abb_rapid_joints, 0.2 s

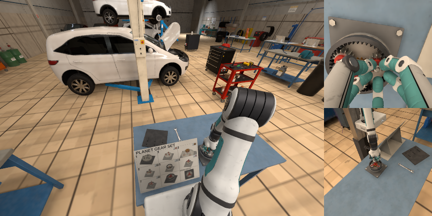R joints 41 27 124 0 29 -85, 382 -279 100, 0 0 -100, 71 70 0, 19, tips 0 -17 147, 16 -6 147, 10 14 146, -10 14 147, -16 -5 146. Torso joints 805. Base. Camera 25 165 883, 76 -18 -63, -23 -97 0
MoveAbsJ [40.9,27.4,123.8,-0.2,28.9,-85.2], vmax, fine, tool0;
g_MoveTo 18.7;
Set_thumb [0.0,-17.5,146.6];
Set_index [16.3,-5.6,146.7];
Set_middle [10.1,14.2,146.2];
Set_ring [-10.2,13.7,146.6];
Set_little [-16.3,-5.4,146.3];
Set_torso [805.0];
Set_base [0.0,0.0,0.0];

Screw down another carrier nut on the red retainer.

MoveAbsJ [40.8,27.8,123.8,-0.4,28.6,-110.5], vmax, fine, tool0;
g_MoveTo 18.5;
Set_thumb [0.0,-17.6,146.6];
Set_index [16.5,-5.6,146.7];
Set_middle [10.2,13.6,146.2];
Set_ring [-10.1,13.3,146.7];
Set_little [-16.4,-5.5,146.2];
Set_base [-0.1,0.0,0.0];
